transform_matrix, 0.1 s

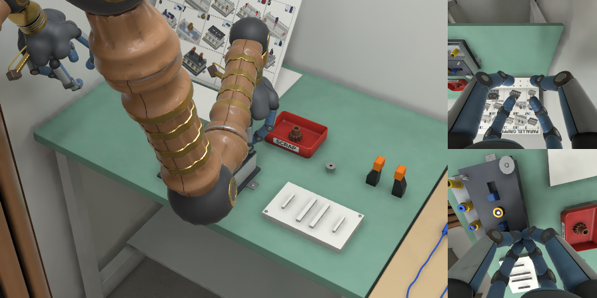R 565 -51 89, 2 2 -100, 66 -75 0, 2, tips 0 -14 179, 16 -4 179, 8 7 175, -9 2 176. L 380 305 220, 46 6 -88, -72 61 -33, 50, tips 0 35 179, 35 0 179, 0 -35 179, -34 0 179. Base. Camera -348 -800 1102, 56 50 -66, 67 -74 0
right matrix: 0.753 0.658 0.017 0.565 0.657 -0.753 0.016 -0.051 0.023 -0.001 -1.000 0.089; gripper: 0.002; thumb: 0.000 -0.014 0.179; index: 0.016 -0.004 0.179; middle: 0.008 0.007 0.175; ring: -0.009 0.002 0.176
left matrix: -0.520 -0.718 0.462 0.380 -0.788 0.612 0.064 0.305 -0.329 -0.331 -0.885 0.220; gripper: 0.050; thumb: 0.000 0.035 0.179; index: 0.035 0.000 0.179; middle: 0.000 -0.035 0.179; ring: -0.034 0.000 0.179
base: 0.000 0.000 0.000

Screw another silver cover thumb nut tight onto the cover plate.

right matrix: 0.794 0.607 0.015 0.563 0.607 -0.794 0.011 -0.054 0.019 0.000 -1.000 0.082; gripper: 0.024; thumb: 0.000 -0.013 0.178; index: 0.014 -0.001 0.179; middle: -0.011 0.030 0.185; ring: -0.027 -0.004 0.185
left matrix: -0.520 -0.718 0.462 0.380 -0.788 0.613 0.065 0.304 -0.330 -0.330 -0.885 0.221; gripper: 0.049; thumb: 0.000 0.034 0.178; index: 0.035 0.000 0.178; middle: 0.000 -0.034 0.178; ring: -0.034 0.000 0.178
base: 0.000 0.000 -0.001
